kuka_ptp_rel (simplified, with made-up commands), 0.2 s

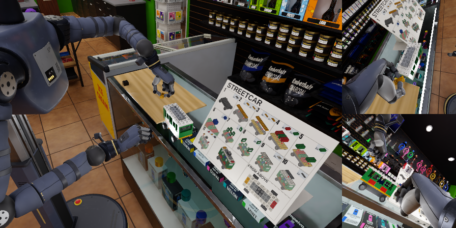R joints -3 34 -48 114 -93 -30 111, 452 -48 73, 79 36 -50, 45 21 87, 0, tips 21 44 80, 18 47 124, 6 43 74, -10 40 66, -22 39 60. L joints 77 54 -88 118 58 -62 57, 498 147 137, -12 -8 -99, -95 29 9, 4, tips 18 -32 107, 19 -58 108, 7 -44 69, -10 -41 61, -22 -40 55. Torso joints 864. Base. Camera 511 -748 674, 2 82 -58, 100 -3 0

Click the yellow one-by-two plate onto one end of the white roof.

L: PTP_REL {A1 1.07, A2 -4.13, A3 0.51, A4 -5.93, A5 7.47, A6 2.32, A7 -11.02}
L: GRIP(1.3)
